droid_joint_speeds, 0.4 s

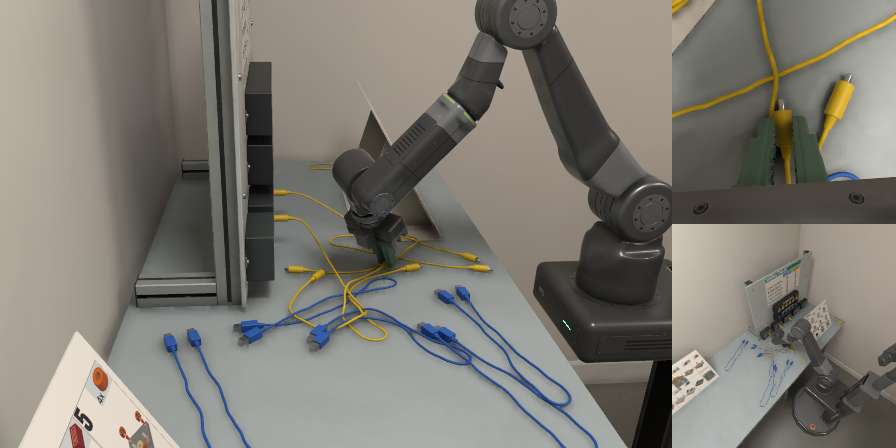R joints -6 46 90 -17 66 152, 498 -80 20, -32 -30 -90, -69 73 0, 12. Torso joints 437. Base. Camera 713 1087 613, -9 -91 -40, -100 9 2

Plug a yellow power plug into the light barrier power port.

[-0.02, -0.11, -0.03, 0.00, 0.12, -0.07, 1.00, 0.000, 0.000, 0.000, 0.000]
